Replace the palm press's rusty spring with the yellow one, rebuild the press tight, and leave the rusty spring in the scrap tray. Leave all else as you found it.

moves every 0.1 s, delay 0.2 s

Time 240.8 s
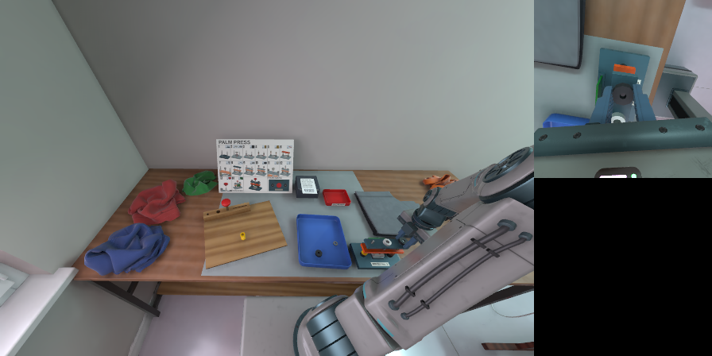C541 R629657335500600500528500404026e588537287 E500542

hold
R501500500500501500515
R501500500500501500510
R500500500
hold
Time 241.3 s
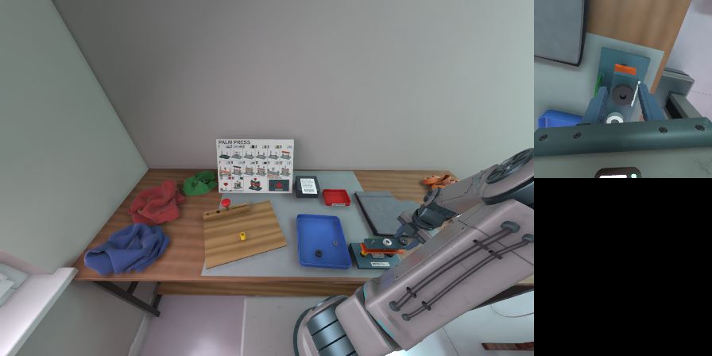C541 R630657335500600500530500405041e588537287 E500542

hold
R500500500500500500505
hold
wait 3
R499500500500511500500
R499500500500525500500
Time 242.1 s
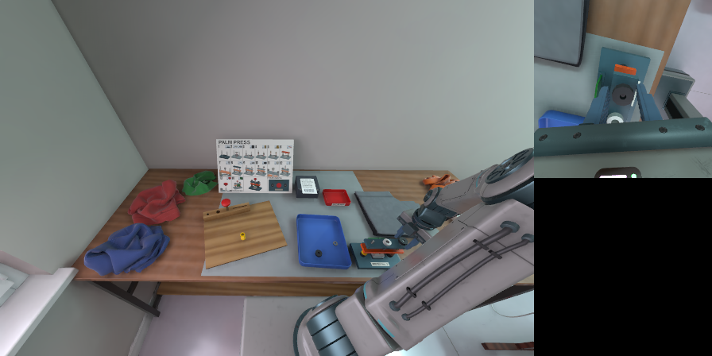C541 R629657335500600500530500405036e588537287 E500542

R499500500500540500500
R499500500500549500500
R500500500500554500500
R500499500500555500500
R500499500500555500500
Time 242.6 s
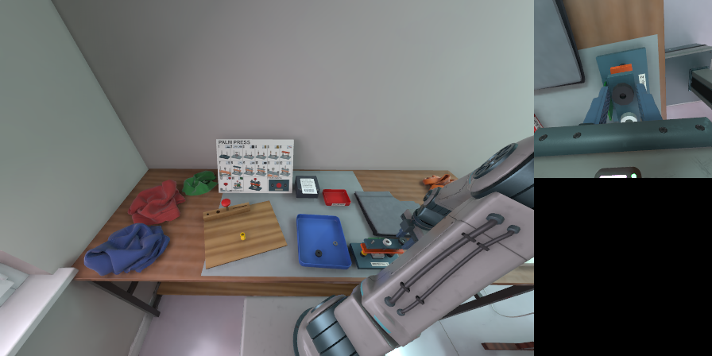C541 R629657335500600501481501402036e585537290 E500542

R500500500500555500500
R500500500500555500500
R501500500500556500500
R500500500500556500500
R500500500500555501500
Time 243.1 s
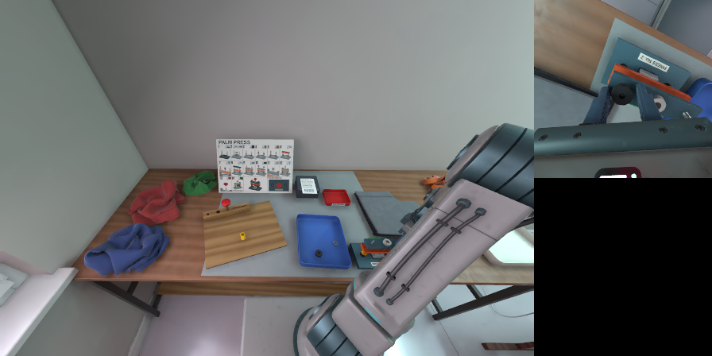C541 R629657335500600501408501460036e580536296 E500542

R500500500500555501500
R501500500500555500500
R500500500499555500500
R499500500500555500500e488503517
R500500501500556500500
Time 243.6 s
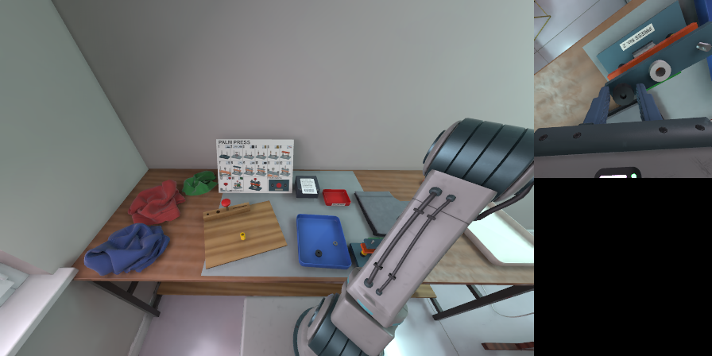C541 R629657335500600501416500554036e575537302 E500542

R500500501500556500500
R500500500500555500500
R499500499500555500500
R499500499500555500500
R500500500500555500500
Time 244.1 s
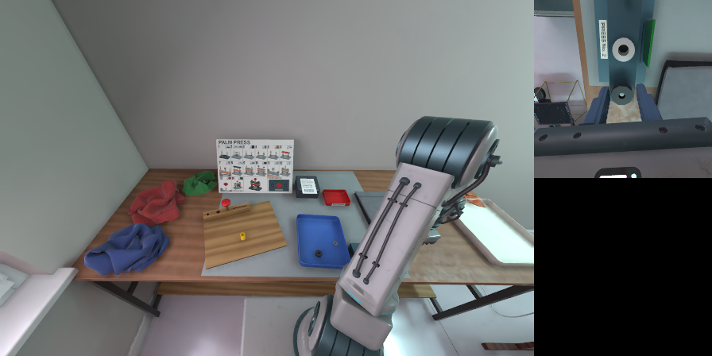C541 R629657336500600500498500600036e570539310 E500542

R500500500500555500500
R500500500500555500500
R500500500500556500500
R500501500500556500500
R500501500500555500500
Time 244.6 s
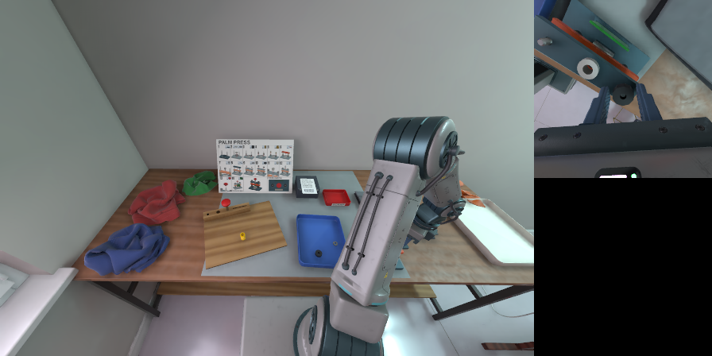C541 R629657335500600500582500558036e564542318 E500542

R500501500500555500500
R500500500500555500500
R500499500500555500500
R500499500500555500500
R500500500500554500500
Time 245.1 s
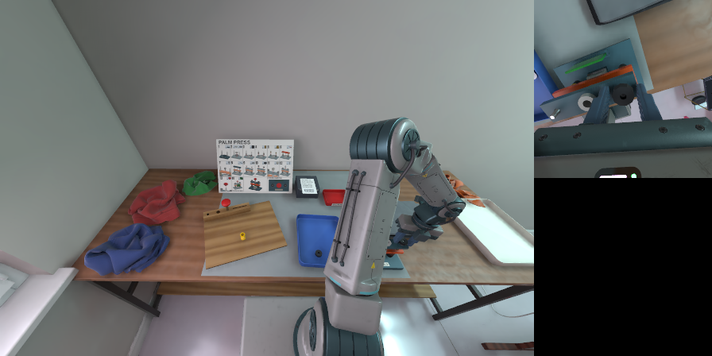C541 R629657335500600500593500464036e558547327 E500542

R500501500500545500500
R500500500500534500500
R500500500500519500500
R500500500
hold
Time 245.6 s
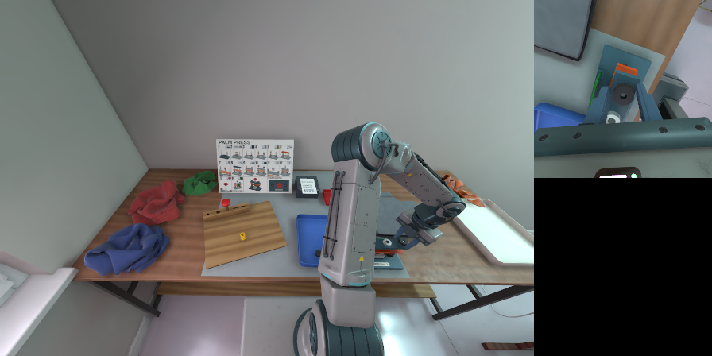C541 R629657335500600500536501407036e553554334 E500542

hold
hold
R500500500500500500464
hold
hold
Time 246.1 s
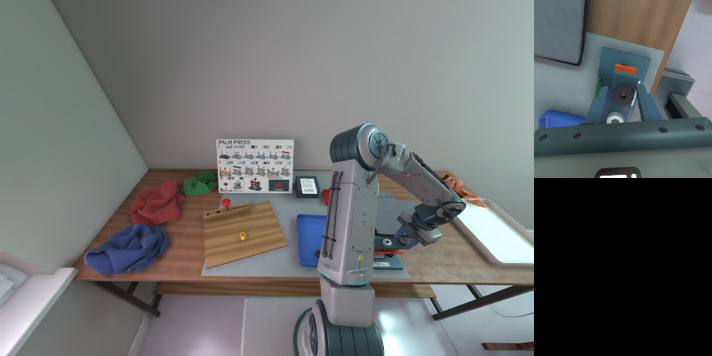C541 R629657335500600500530501405036e553554335 E500542

hold
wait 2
R500500500500489500500
R500500500500475500500
R500500500500460500500
R500500500500451500500
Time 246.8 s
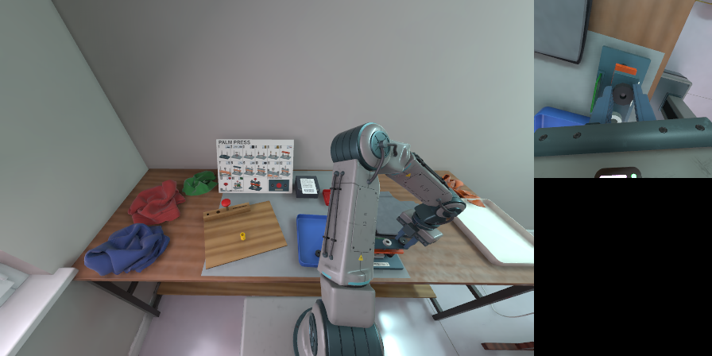C541 R629657335500600500540500408026e553554334 E500542

R500500500500446500500
R500500500500445500500
R500500500500445500500
R499500500500445500500
R499500500500444500500
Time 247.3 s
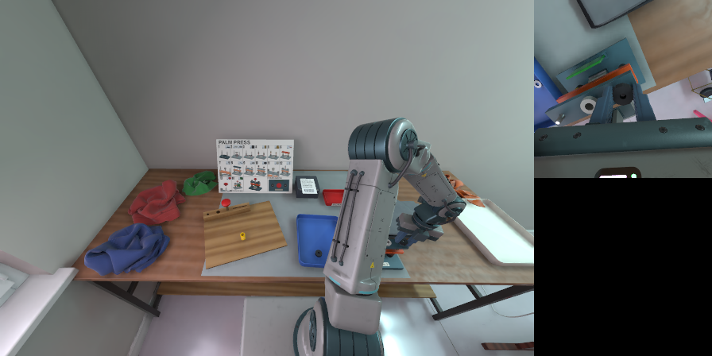C541 R629657335500600500596500472026e558547327 E500542

R500500500500444500500
R500500500500444500500
R500499500500445500500
R500499500500445500500
R500499501500445500500
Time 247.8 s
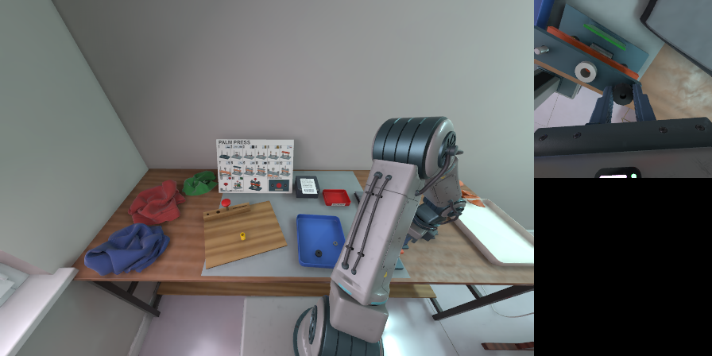C541 R629657335500600499576500564026e565542317 E500542

R499499500500444500500
R499499500500445500500
R499499500500445500500
R499499500500445500500
R499499500500444500500
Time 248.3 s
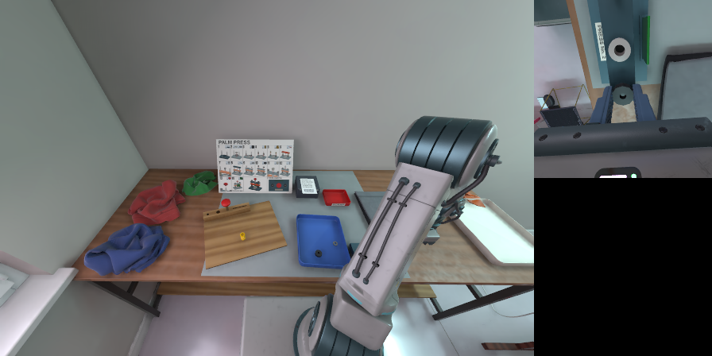C541 R629657335501600499490501599026e570538309 E500542

R499499500500444500500
R499498500500445501500
R499498500500445501500
R499498500500445501500
R499498500500444500500
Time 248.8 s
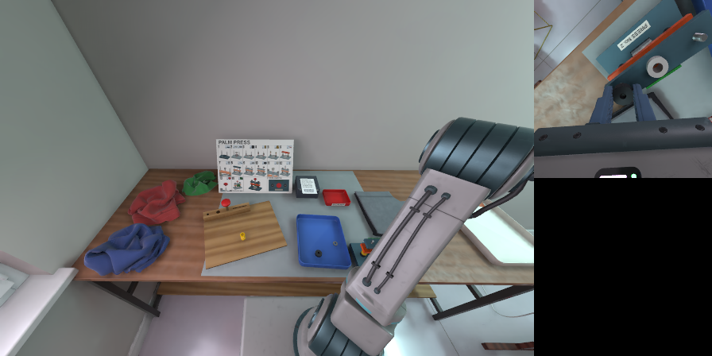C541 R629657335501600500412501547026e575537302 E500542

R499498500500444500500
R499498500500445500500
R500498500500445500500
R500498500500445500500
R500499500500444500500e507501491
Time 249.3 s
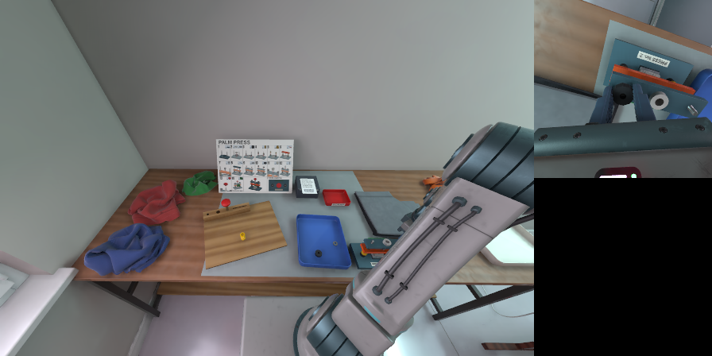C541 R629657335500600501412501453026e580536296 E500542

R500498500500444500500
R499498500500445500500
R499498500500447500500
R499498500500455500500
R499498500500465500500
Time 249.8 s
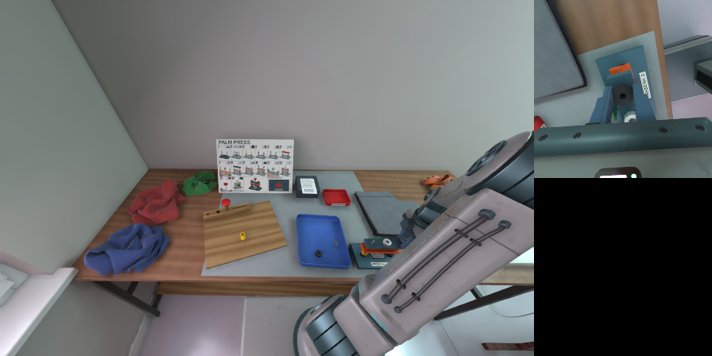C541 R629657335500600500489500401026e584536291 E500542

R499498500500481500500
R499498500500493500500
hold
hold
R500498500500500500515
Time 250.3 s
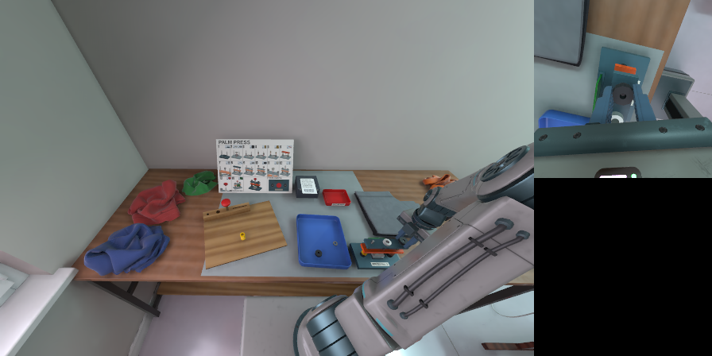C541 R629657335500600500530500405026e587537288 E500542

R500498500500500500510
hold
hold
hold
hold
hold
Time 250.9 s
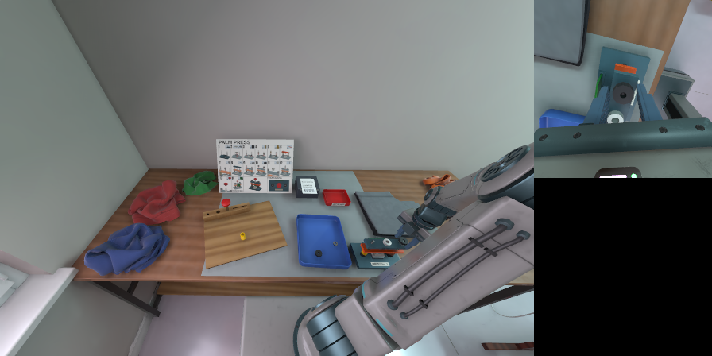C541 R629656335500600500530500405036e587537288 E500542

R499500500500512500500
R499500500500525500500
R500500500500539500500
R500500500500549500500
R500499500500555500500
R500499500500555500500
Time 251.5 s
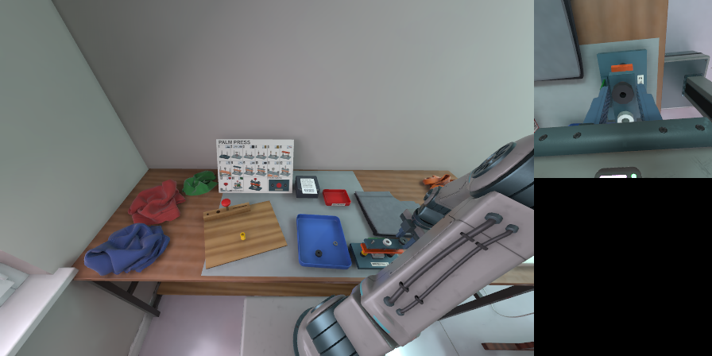C541 R629656335500600500491500400036e585536289 E500542

R500500500500555500500
R501500500500555500500
R500500500500556500500
R500500500500556500500
R499500500500555500500
